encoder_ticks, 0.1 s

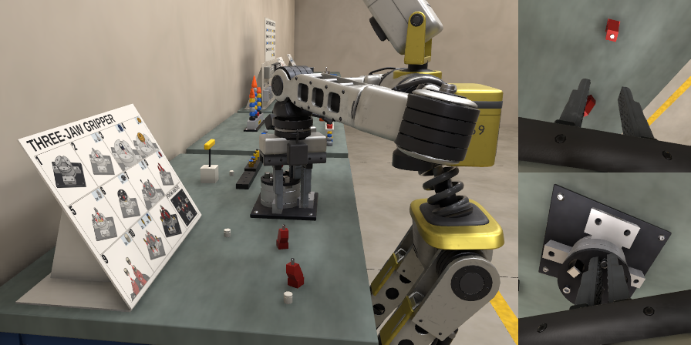R joints 87 18 -83 119 -89 97 -114, 308 -13 947, 0 0 -100, -56 83 0, 9. L joints 119 82 -107 134 -79 96 -20, 296 300 980, 0 0 -100, -95 -30 0, 36. Torso joints 378. Base. Camera 242 1135 1257, 13 -96 -26, -99 -13 0
3041,2258,1109,3397,1036,3153,754,9,3407,2984,826,3576,1152,3136,1816,36,378,0,0,2048

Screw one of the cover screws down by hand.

3040,2259,1107,3399,1035,3151,1058,1,3408,2983,826,3576,1152,3136,1816,36,378,0,0,2048
